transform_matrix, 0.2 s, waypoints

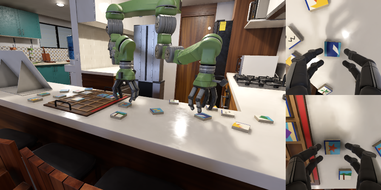R 480 144 1006, 1 0 -100, 0 100 0, 61, tips 18 -38 147, 18 38 147, -18 38 146, -18 -38 146. L 442 504 1007, -1 -1 -100, 84 -54 0, 53, tips 19 35 147, 18 -35 146, -18 -34 147, -18 34 147. Base. Camera 1122 546 1225, -87 -42 -26, -44 90 2
right matrix: -1.000 -0.003 0.006 0.480 -0.003 1.000 -0.001 0.144 -0.006 -0.001 -1.000 1.006; gripper: 0.061; thumb: 0.018 -0.038 0.147; index: 0.018 0.038 0.147; middle: -0.018 0.038 0.146; ring: -0.018 -0.038 0.146
left matrix: 0.536 0.844 -0.006 0.442 0.844 -0.536 -0.013 0.504 -0.014 0.001 -1.000 1.007; gripper: 0.053; thumb: 0.019 0.035 0.147; index: 0.018 -0.035 0.146; middle: -0.018 -0.034 0.147; ring: -0.018 0.034 0.147
base: 0.000 0.000 0.000

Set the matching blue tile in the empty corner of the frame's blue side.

right matrix: -1.000 -0.003 0.006 0.480 -0.003 1.000 0.001 0.143 -0.006 0.001 -1.000 1.006; middle: -0.018 0.038 0.147; ring: -0.018 -0.038 0.147
left matrix: 0.565 0.825 0.003 0.443 0.825 -0.565 0.003 0.516 0.004 0.001 -1.000 1.004; gripper: 0.054; thumb: 0.019 0.034 0.147; middle: -0.018 -0.034 0.146
